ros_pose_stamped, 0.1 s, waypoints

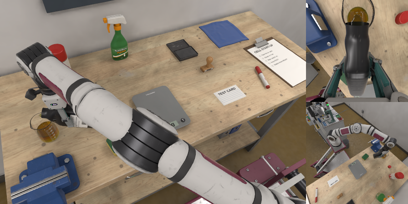R 642 -567 117, -9 4 -100, -36 -93 0, 45. Camera 610 -82 743, -31 -53 -79, -89 45 5
pose: {position: {x: 0.6423, y: -0.5670, z: 0.1168}, orientation: {x: -0.982, y: 0.184, z: 0.048, w: 0.009}}
gripper: {position: 0.0447}

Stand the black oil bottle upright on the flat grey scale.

pose: {position: {x: 0.6443, y: -0.5666, z: 0.1170}, orientation: {x: -0.982, y: 0.184, z: -0.039, w: -0.007}}
gripper: {position: 0.0348}
